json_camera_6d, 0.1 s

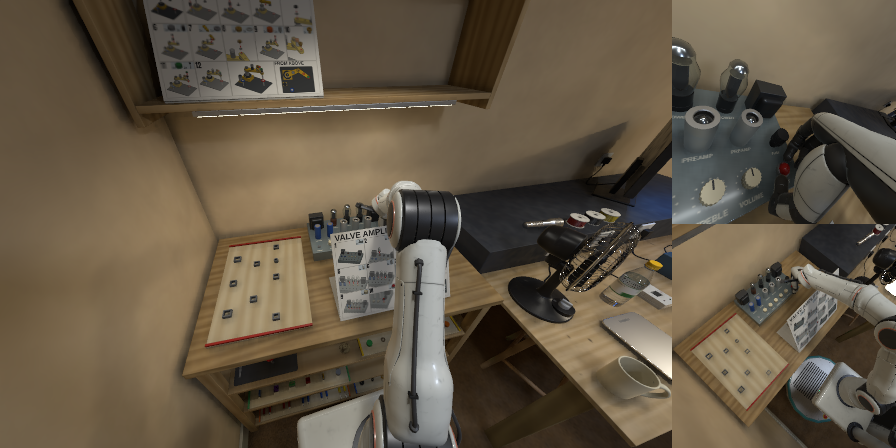R 230 58 1030, 1 79 61, 53 -52 67, 14, tips 24 41 154, 25 91 156, 9 61 106, -14 58 93, -30 56 84. Base. Camera 1545, 0 -79 -61
{"arm": {"position": [0.230, 0.058, 1.030], "rotation": [-0.846, -0.319, 0.428, 0.534, -0.517, 0.669], "gripper": 0.014, "thumb": [0.024, 0.041, 0.154], "index": [0.025, 0.091, 0.156], "middle": [0.009, 0.061, 0.106], "ring": [-0.014, 0.058, 0.093], "little": [-0.030, 0.056, 0.084]}, "base": [0.000, 0.000, 0.000]}

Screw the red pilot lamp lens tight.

{"arm": {"position": [0.230, 0.059, 1.030], "rotation": [-0.845, -0.325, 0.424, 0.534, -0.516, 0.669], "gripper": 0.013, "thumb": [0.025, 0.041, 0.154], "index": [0.025, 0.091, 0.156], "middle": [0.009, 0.061, 0.106], "ring": [-0.014, 0.057, 0.094], "little": [-0.030, 0.056, 0.085]}, "base": [0.000, 0.000, 0.000]}
